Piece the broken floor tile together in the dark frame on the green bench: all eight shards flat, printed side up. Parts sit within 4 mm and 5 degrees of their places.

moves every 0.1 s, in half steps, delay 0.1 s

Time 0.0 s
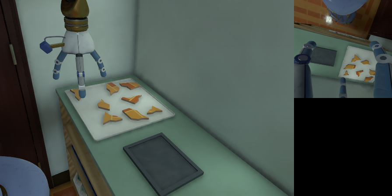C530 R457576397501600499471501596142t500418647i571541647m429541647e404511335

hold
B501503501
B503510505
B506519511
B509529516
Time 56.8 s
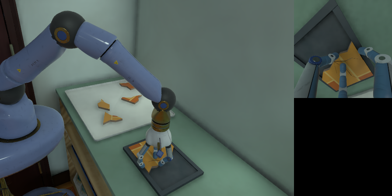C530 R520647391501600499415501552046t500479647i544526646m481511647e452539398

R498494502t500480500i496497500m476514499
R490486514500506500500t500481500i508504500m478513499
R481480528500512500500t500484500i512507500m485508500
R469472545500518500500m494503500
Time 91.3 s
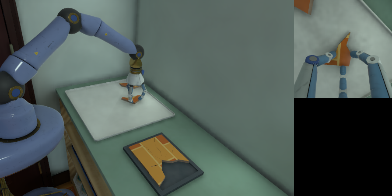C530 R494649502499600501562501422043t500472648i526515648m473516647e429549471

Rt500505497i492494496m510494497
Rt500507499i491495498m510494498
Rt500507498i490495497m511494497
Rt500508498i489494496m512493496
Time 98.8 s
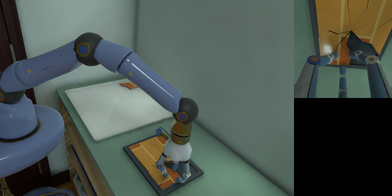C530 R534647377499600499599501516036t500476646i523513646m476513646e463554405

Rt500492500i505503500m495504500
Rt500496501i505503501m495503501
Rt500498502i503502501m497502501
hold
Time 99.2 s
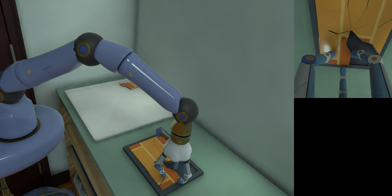C530 R534647377499600499599501516049t500468645i528516646m471517646e463554405

hold
hold
R500496500t500496500i502501500
R500492502t500489500i507504500m494503500
R496484516t500484500i511507500m490506500
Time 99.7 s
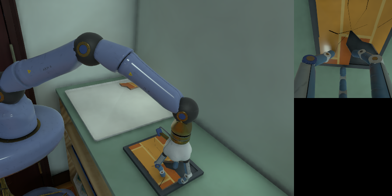C530 R534647377499600499599501516054t500466647i531517647m469518647e463554405

R491478534500498500500t500483500i514509500m486508500
R485472556500496500500t500483500i516509500m484509500
R479472572500496502500t500488500i512507500m488507500
R474476590500496502500
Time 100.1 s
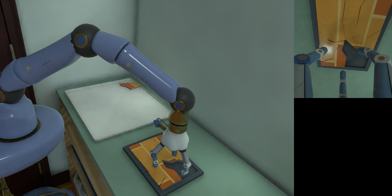C530 R531642386499600499598501518092t500445647i547527647m453527647e461549409

R472484601500494500500e471466557
R470492605500494500500e471472559
R470498607502494502500
R470500605502494502500
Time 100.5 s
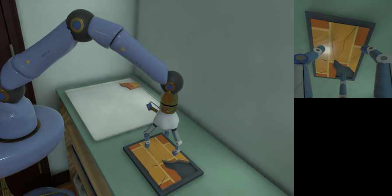C530 R525639408499600499598501521102t500441647i551529647m449529647e454541421

R470500605500494502500
R468498607500494500500
R468498607500494500500
R468496605502494500500
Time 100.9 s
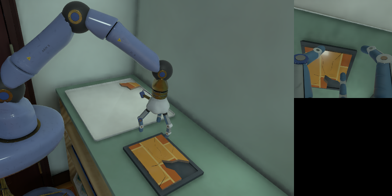C530 R519639431499600499597501526102t500441647i551529647m449529647e448538431

R470498605502494502500
R470498605500494502500
R470498605500494500500
R470498607
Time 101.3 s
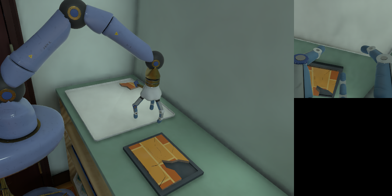C530 R512639453499600498595502530102t500441647i551529647m449529647e443536440

R472500605502496500500
R472500605502494500500
R470498605500492500500
R470500607500494500500
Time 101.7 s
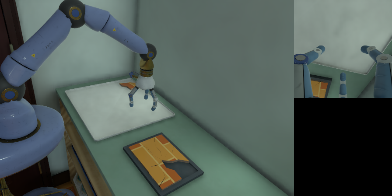C530 R506639476499600499594501533102t500441647i551529647m449529647e439538449

R470504605502494500500
R470502605502494500500
R468500605502494500500e485532552
R468500607502494500500e487538552
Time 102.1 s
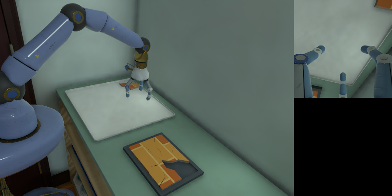C530 R500639499499600499593501538102t500441647i551529647m449529647e437543458

R470500607500494500500
R470500605500494500500
R470500605502494498500
R474500596502494498500
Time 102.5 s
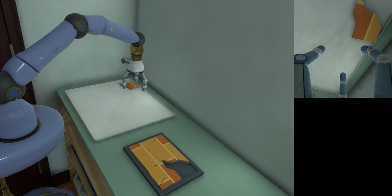C530 R493639522499600498591502542102t500441647i551529647m449529647e435553469

R478502582502496500500
R483510562
R487518544502498500500
R494520526
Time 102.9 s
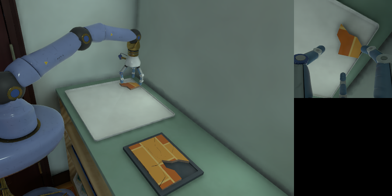C530 R488640538499600499590502544102t500441647i551529647m449529647e436568477

R498518512
R500512504
R500510500
hold
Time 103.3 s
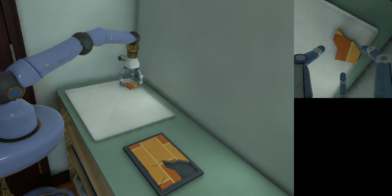C530 R488644540499600499590501545102t500441647i551529647m449529647e436574478

hold
hold
Rt500516500m510494500
hold
Rt500515500m510494500
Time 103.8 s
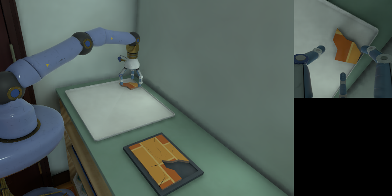C530 R488644540499600499590501545099t500444647i551529647m451528647e436573478

Rt500512500m509495500
Rt500510500m508496500
hold
Rm503498500
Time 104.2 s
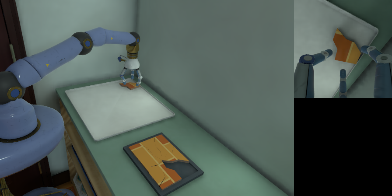C530 R488644540499600499590501545077t500463647i551529647m463521647e436573478

hold
hold
R502508500
R502516500500498500500
R502520502
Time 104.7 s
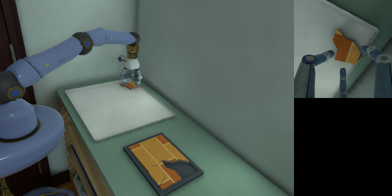C530 R488645540499600499590501545072t500466647i551529647m466520647e436574478

R500518500
R500514500
R500508500
hold
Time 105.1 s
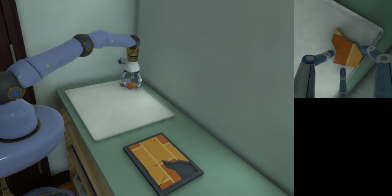C530 R488649540499600499589501545072t500466647i551529647m466520647e437576479

hold
hold
Rt500507500i495497500m505497500
R498500500t500512500i491495500m510494500
Rt500513500i490494500m511494500
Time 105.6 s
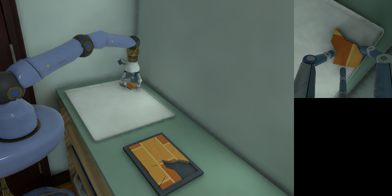C530 R488649540499600499589501545067t500469647i549528647m468518647e437576479

Rt500508500i490494500m511494500
Rt500505498i497498500m503498499
R500502500t500510496i491495499m510495496
Rt500510497i491495499m510494496
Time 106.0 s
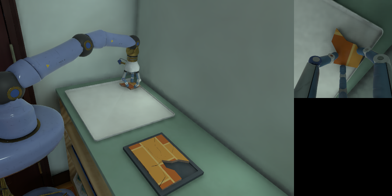C530 R488648540499600499589501545049t500478647i542524647m475514647e436575479

Rt500510497i489494499m512494496
Rt500510496i488493498m513493495
Rt500511496i487492498m514492495
Rt500512495i486491497m515491493
Ri484491497m516491493
Rt500513494i483490496m517490492
Rt500514494i482489497m518489492
R500502500t500515493i481489496m519489491
R500500500t500516492i480488495m521488490
Rt500517492i478487495
R500496500
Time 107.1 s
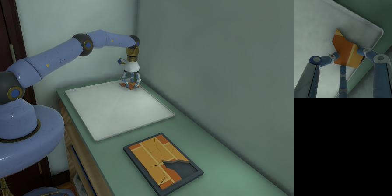C530 R488648540499600499589501545049t500479647i542525647m475514647e436575479

hold
R500490500
R500486500
R504482490
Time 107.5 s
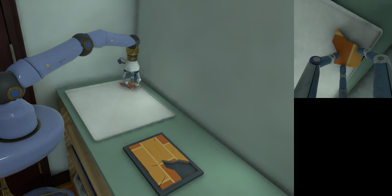C530 R488647540499600499589501545049t500480647i541525647m475514647e436575479

R508478476
R515476456500502500500
R523476438
R529478421500502500500
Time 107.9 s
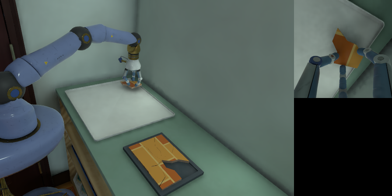C530 R490643534499600499589501545049t500480647i541525647m475514647e436567476

R534480407500504500500
R536486399
R536494397498502500500
R536498395498504500500
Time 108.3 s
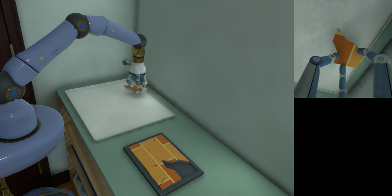C530 R497640514499600500590501543048t500480647i541525647m475513647e437553467

R538498395
R538498397
R538498399500504502500
R538498397e517484462
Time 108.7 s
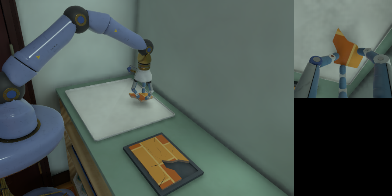C530 R505640492499600500591501541048t500480647i541525647m475513647e439545458

R540498397498504500500
R538498399
R538498397500504500500
R538498395500504500500
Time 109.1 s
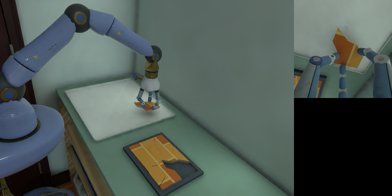C530 R514640470499600499592501539048t500480647i541525647m475513647e443542449

R538500397
R538500399498502500500
R538500397500504500500
R536498397500504500500
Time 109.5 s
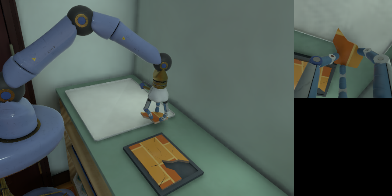C530 R522640447499600499593501537048t500480647i541525647m475513647e449542439

R536498395500504498500
R538498397
R538498397498504500500
R538498399498504500500
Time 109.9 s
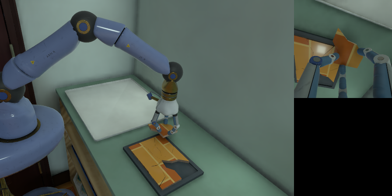C530 R530640425499600500594501534048t500480646i542525647m475513647e455544429

R536500397500504500500
R536500395
R538500397500502498500
R536498405500504498500
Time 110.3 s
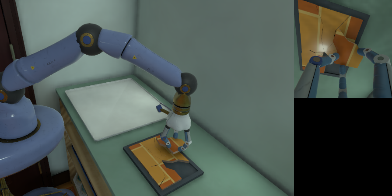C530 R538640403498600500595502532048t500480646i542525647m475513647e461550417

R532498415
R525502432
R519506450498502500500
R511510468
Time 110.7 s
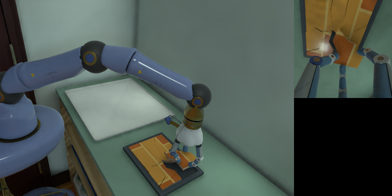C530 R544640386499600500595501530048t500480646i542526647m475513647e467560406

R506512484
R502512494500500498500
R500510498
R500506500
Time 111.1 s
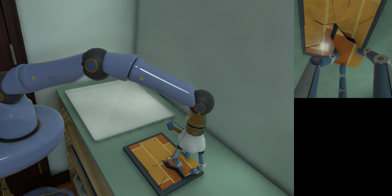C530 R545643383499600499596501530048t500480646i542526647m475513647e468565404

hold
hold
hold
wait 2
R500502498502496500500
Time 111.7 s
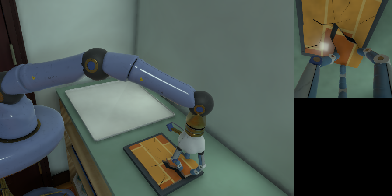C530 R545644383499600499595501530048t500480646i542526647m475513647e468565404

R500504498502492500500
R500506498
R498506500
R492506502
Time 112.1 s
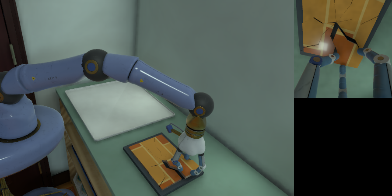C530 R545645382499600500594501533048t500480646i542526647m475513647e468565403

R486502504500498500500
R486500504
R488500502
hold
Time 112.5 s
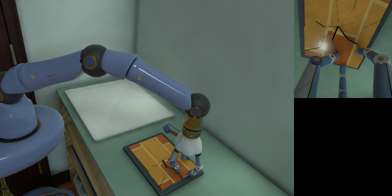C530 R543646383499600500594501534048t500480646i542526647m475513647e467562404

hold
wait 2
R500500502
R500504502
R500506500
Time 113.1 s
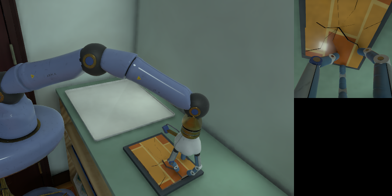C530 R542646383499600500594501534048t500480646i542526647m475513647e467561404

R500504498
R500502500
R502500500
R502500500
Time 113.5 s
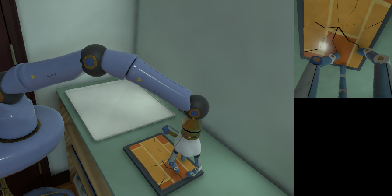C530 R542647383499600500594501534048t500480646i542526647m475513647e467562404

hold
hold
hold
Rt500494499i508505500m495503500
Rt500495498i510506500m495503499
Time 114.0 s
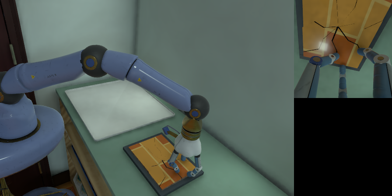C530 R543647383499600500594501534048t500480646i542526647m475513647e467563404

Rm496502499
Rt500493500i510506499m494503500
Rt500496502i502500500
Ri498498500m498502501
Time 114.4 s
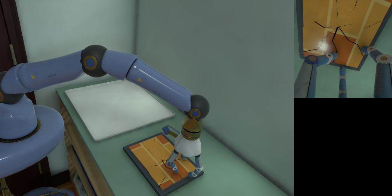C530 R543647383499600500594501534065t500473645i552531647m470516646e467562404

Ri497497500
hold
hold
Ri499499500
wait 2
R500496500t500485500i488493500m494504500
R500488500t500480500i493496500m490507500
